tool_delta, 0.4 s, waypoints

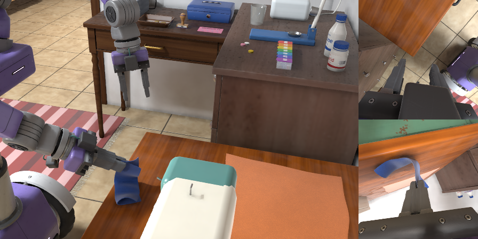R -125 559 728, 84 50 19, -8 -22 97, 2. L -106 493 964, 15 98 -15, -97 12 -19, 50. Camera 1390, 2 51 86, 100 -3 0

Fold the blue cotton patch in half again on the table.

R501501501500500500498 L500500500
